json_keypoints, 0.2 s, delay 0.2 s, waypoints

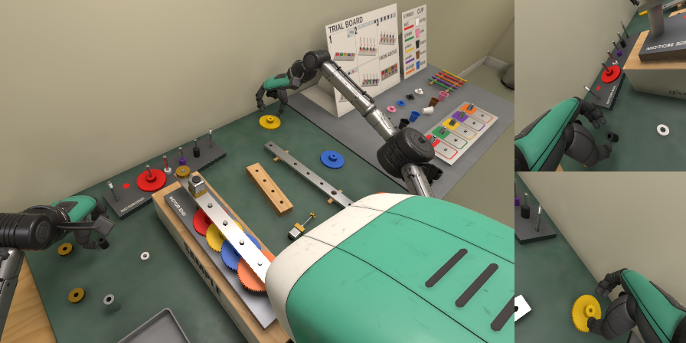R 740 -356 60, 0 0 -100, 91 41 0, 42, tips 15 18 124, 24 75 125, 6 75 125, -10 40 66, -21 39 60. L 618 232 56, 0 0 -100, -84 54 0, 32, tips 15 -23 124, 24 -70 126, 7 -70 125, -10 -40 66, -21 -39 60. Base. Camera 201 189 621, 48 -46 -75, -62 -78 8
{"right": {"points": [740.7, -356.9, 180.0, 712.0, -369.0, 60.1, 768.6, -343.7, 60.0], "thumb": [15.0, 17.9, 124.4], "index": [23.5, 74.6, 125.1], "middle": [6.3, 75.2, 125.0], "ring": [-10.0, 40.4, 65.6], "little": [-21.4, 38.8, 59.7]}, "left": {"points": [618.7, 231.5, 175.8, 596.7, 246.0, 55.9, 640.3, 217.7, 55.7], "thumb": [14.5, -23.2, 124.2], "index": [23.9, -70.3, 125.5], "middle": [6.5, -70.1, 125.2], "ring": [-9.9, -40.3, 66.1], "little": [-21.5, -39.0, 59.8]}, "base": [0.0, 0.0, 0.000]}

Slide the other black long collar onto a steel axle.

{"right": {"points": [742.1, -360.9, 141.1, 713.2, -373.2, 21.2, 770.3, -349.5, 20.9], "thumb": [15.1, 18.8, 124.6], "index": [23.5, 74.7, 125.1], "middle": [6.4, 75.2, 124.9], "ring": [-10.0, 40.5, 65.7], "little": [-21.0, 38.9, 59.1]}, "left": {"points": [618.3, 231.6, 144.1, 596.0, 246.3, 24.2, 640.6, 217.4, 24.1], "thumb": [14.6, -23.3, 124.2], "index": [23.9, -70.9, 125.6], "middle": [6.6, -70.2, 125.2], "ring": [-10.0, -40.5, 65.4], "little": [-21.2, -39.0, 59.5]}, "base": [0.2, 0.2, 0.001]}
